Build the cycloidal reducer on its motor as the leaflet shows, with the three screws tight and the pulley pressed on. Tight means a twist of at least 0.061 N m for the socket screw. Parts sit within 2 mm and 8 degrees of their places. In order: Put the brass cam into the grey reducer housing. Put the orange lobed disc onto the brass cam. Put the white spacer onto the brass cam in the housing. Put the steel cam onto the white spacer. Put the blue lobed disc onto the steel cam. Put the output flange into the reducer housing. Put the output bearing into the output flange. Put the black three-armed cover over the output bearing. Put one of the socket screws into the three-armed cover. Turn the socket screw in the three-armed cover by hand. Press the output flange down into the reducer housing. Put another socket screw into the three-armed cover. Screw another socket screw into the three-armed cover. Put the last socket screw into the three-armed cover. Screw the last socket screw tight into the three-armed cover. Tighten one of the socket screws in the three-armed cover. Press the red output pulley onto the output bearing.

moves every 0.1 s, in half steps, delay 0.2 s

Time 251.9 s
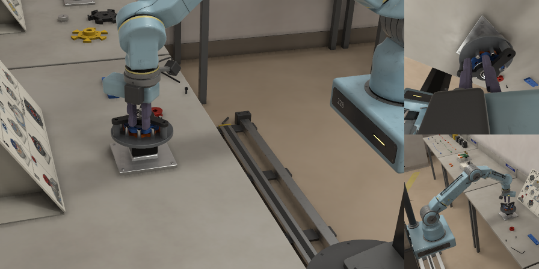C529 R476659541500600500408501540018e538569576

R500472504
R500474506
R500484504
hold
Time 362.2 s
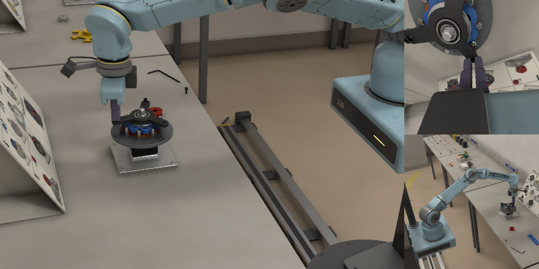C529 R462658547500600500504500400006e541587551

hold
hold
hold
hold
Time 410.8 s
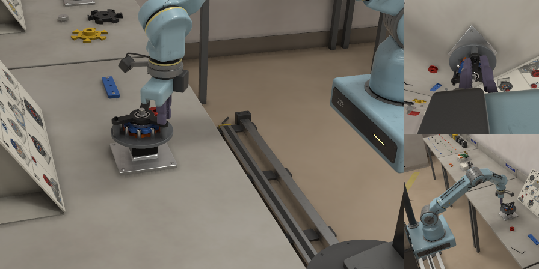C529 R486658546500600500470500405015e536565596

R500500500500500500492
hold
hold
hold
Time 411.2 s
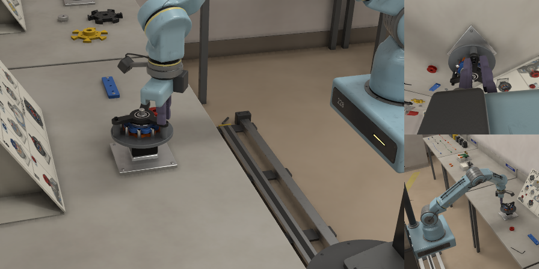C529 R486658546500600500471500404009e536565596

hold
R500500500500500500497
hold
hold
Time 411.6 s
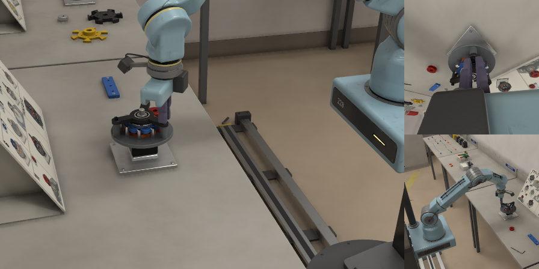C529 R486658546500600500471500404007e536565596

R502500500500532500500
R502502500500562500500
R502502498500572500500
R500502498500574498500
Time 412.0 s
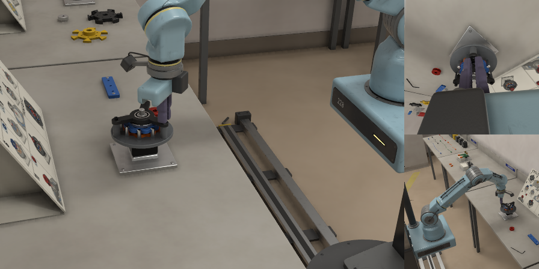C529 R486657546500600500455500410006e537565595

R500502498500574498500
R500502498500574500500
R500502498502572500500
R500502498502574500500
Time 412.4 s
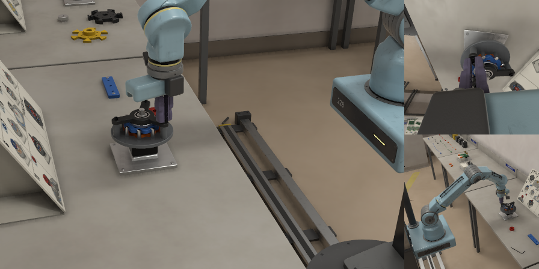C529 R486657546500600499411500454006e539563591

R500502498500572500500
R500502498500572500500
R500502498500572500500
R500502498500572500500
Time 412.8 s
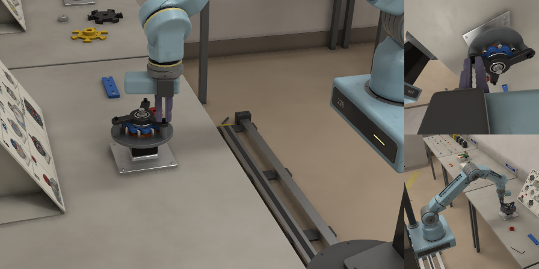C529 R486657545500600499400500508006e541561586

R500502498502572500500e507500482
R500502498502572500500
R498502498500572498500
R498502498500572498500
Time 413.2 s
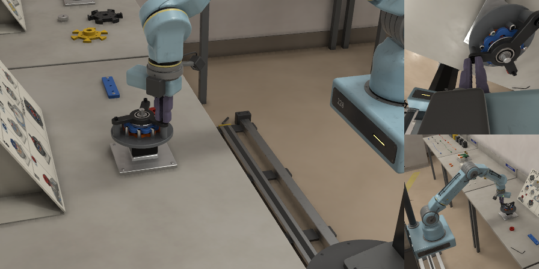C529 R486658545499600500416500554006e543560583

R498502500500572500500
R498502500500572500500
R498502500500572500500
R498502500500572500500
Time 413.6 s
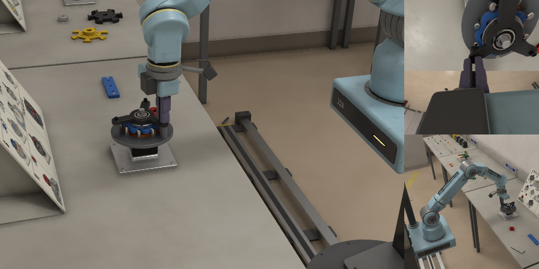C529 R486658545499600499464500593006e545560577

R498502500500572500500
R498502500500572498500
R498502500500572498500
R498502500500572500500
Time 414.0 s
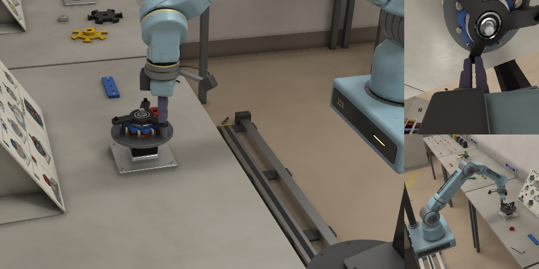C529 R485658545500600500518500598006e547560572

R500502500500572500500
R500502500500572500500
R500502500500572500500
R500502500500572500500
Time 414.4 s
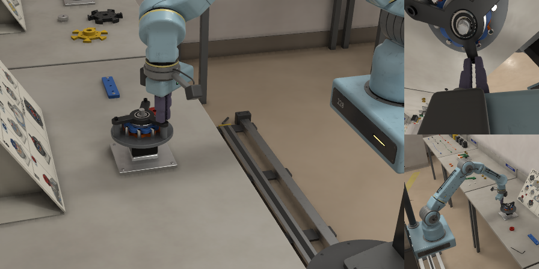C529 R485658545499600500568500574006e549560566

R500502502500572500500
R500502502500572500500
R500502502500572500500
R500502502500574500500
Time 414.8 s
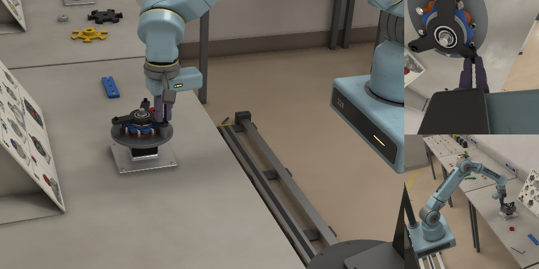C529 R485658545499600501596500527006e551561561

R502502500500574500500
R502502500500570500500
R502502500500572500500
R502502500500572500500
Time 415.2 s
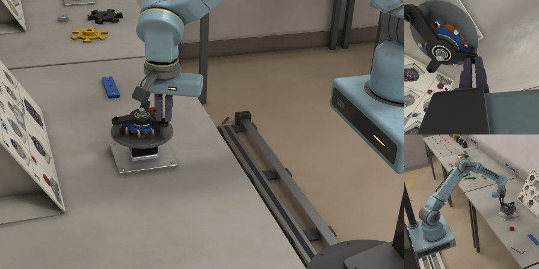C529 R485658546500600501597500478006e553563557

R502502500500572500500
R502502500500566500500
R500502500500542500500
hold
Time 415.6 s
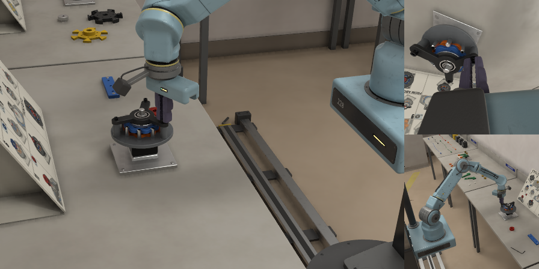C529 R485658546500600501571500430006e555565551

hold
R500502500500500500508
hold
hold
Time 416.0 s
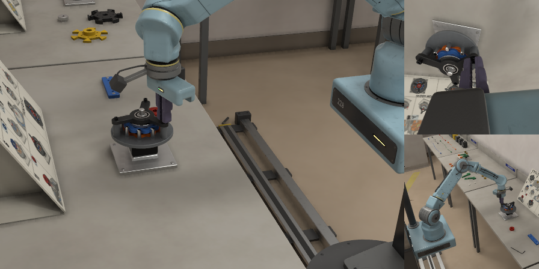C529 R485658546501600501562500422006e556566549

hold
hold
R498502502
R498500502498494500500
R496500502500468500500
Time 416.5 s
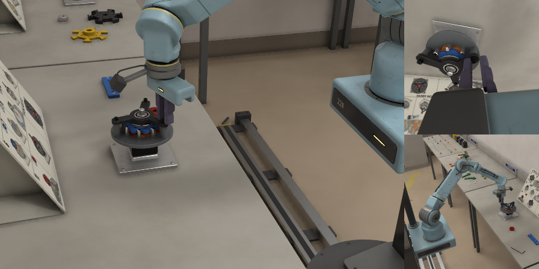C529 R485658546500600501562500422014e556566549

R496500500500440500500
R496500498500428500500
R496500500500428500500
R498500498500426500500
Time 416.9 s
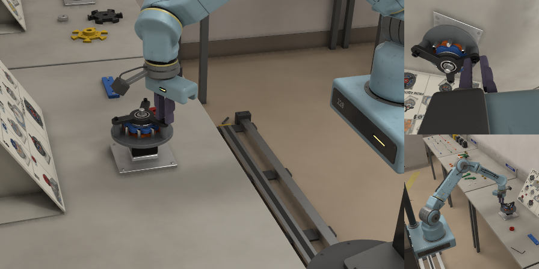C529 R485658546500600501579500439014e555565552

R498500496500428500500
R498500496500428500500
R500498496500428500500
R500498496500428500500
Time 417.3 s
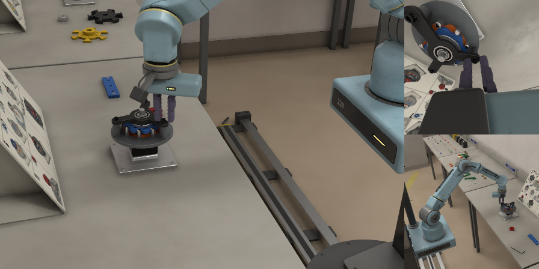C529 R484658546500600501599500490014e552563557

R500500496500426500500
R500500496500426500500
R500500496500428500500
R502500496500430500500
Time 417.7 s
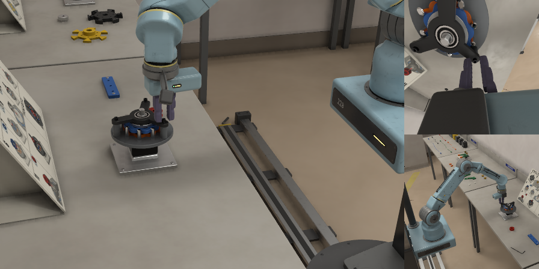C529 R484658545500600500586500551014e550561564

R502500496500430500500
R504500498500428500500e488496529
R504500498500426500500
R504500498500428500500
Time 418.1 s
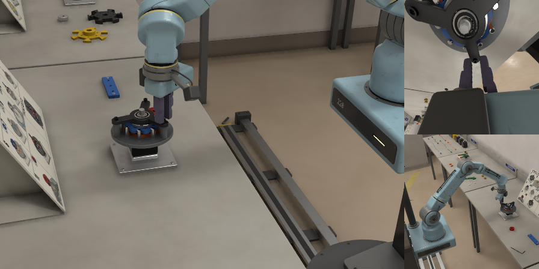C529 R485658544499600500547500588014e548560569

R504500498500428500500
R504500500500428500500
R504500502500428500500
R504500500500430500500
